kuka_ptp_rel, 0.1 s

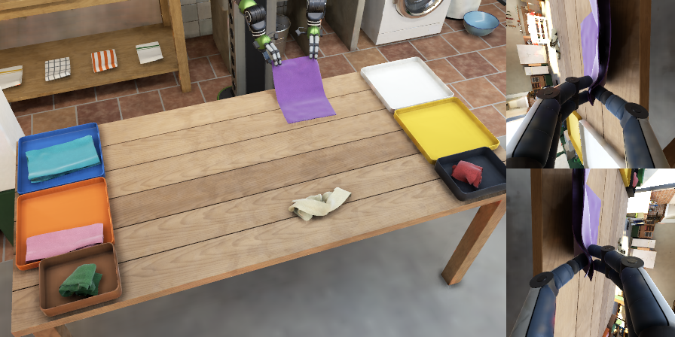R joints -16 -13 96 1 -63 -4, 511 -90 128, 82 29 -50, 47 17 87, 0, tips 0 -10 145, 12 5 147, -12 8 146. L joints -15 -12 96 2 -63 -6, 514 89 129, 81 -31 -50, -47 17 -87, 0, tips 0 9 146, 12 -6 147, -12 -5 147. Torso joints 810. Base. Camera 2173 -738 1393, -64 21 -74, 31 95 0

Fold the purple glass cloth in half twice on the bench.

R: PTP_REL {A1 -0.06, A2 -0.83, A3 2.59, A4 0.07, A5 -0.65, A6 0.08}
R: GRIP(0.2)
L: PTP_REL {A1 0.01, A2 -0.74, A3 2.59, A4 -0.03, A5 -0.75, A6 0.02}
